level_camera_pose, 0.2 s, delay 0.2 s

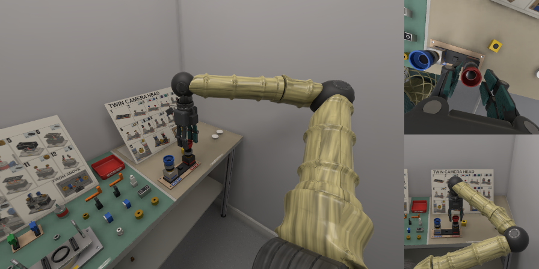R -61 358 549, 1 100 0, 62 -1 79, 49. Base. Head -41 31. Camera 493, 0 51 86, 100 0 0
R485589387501600500562499579049 B500500500 E500500

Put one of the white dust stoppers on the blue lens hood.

R485586387501600500562499579054
